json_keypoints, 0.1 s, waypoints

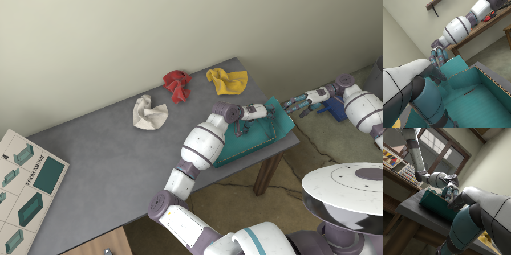R 707 -313 767, 0 68 -73, -1 73 68, 119, tips 21 -14 152, 29 128 154, 6 130 155. L 697 -123 781, 5 -29 -95, -12 95 -30, 119, tips 22 14 151, 29 -128 154, 6 -130 153. Base. Camera 47 354 2007, 51 -12 -85, -29 -96 -4
{"right": {"points": [707.4, -394.5, 855.0, 707.6, -363.3, 719.9, 706.4, -261.8, 814.8], "thumb": [21.5, -14.0, 151.8], "index": [29.5, 127.6, 154.2], "middle": [5.9, 130.1, 154.9]}, "left": {"points": [691.7, -87.4, 895.9, 688.7, -56.8, 760.7, 705.5, -188.4, 801.9], "thumb": [22.3, 13.9, 151.3], "index": [29.4, -128.0, 154.1], "middle": [5.8, -130.4, 153.5]}, "base": [0.0, 0.0, 0.000]}

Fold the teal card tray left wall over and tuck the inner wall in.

{"right": {"points": [709.3, -395.0, 854.0, 708.0, -363.6, 718.9, 707.7, -262.2, 814.0], "thumb": [21.5, -13.2, 152.4], "index": [29.9, 131.2, 152.8], "middle": [5.9, 130.3, 154.9]}, "left": {"points": [690.6, -90.7, 886.5, 688.2, -61.1, 752.9, 701.1, -186.8, 789.6], "thumb": [21.2, 7.5, 153.8], "index": [29.4, -125.6, 154.8], "middle": [5.8, -127.7, 154.2]}, "base": [0.1, 0.2, 0.000]}
